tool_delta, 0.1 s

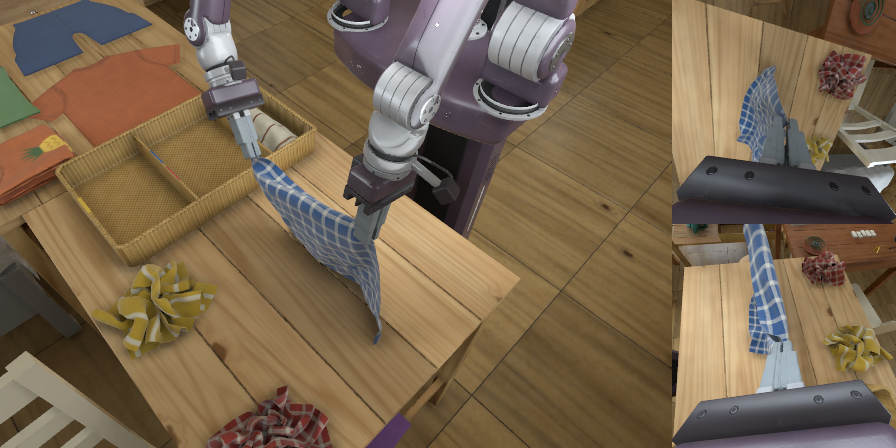R -161 588 622, 29 75 -59, -76 -20 -62, 2. L 44 550 408, -17 97 -16, -70 -24 -67, 8. Base. Camera 831, 0 79 61, 100 1 0

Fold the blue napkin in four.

R488515514499500500498 L500514519500500500497 B500500500
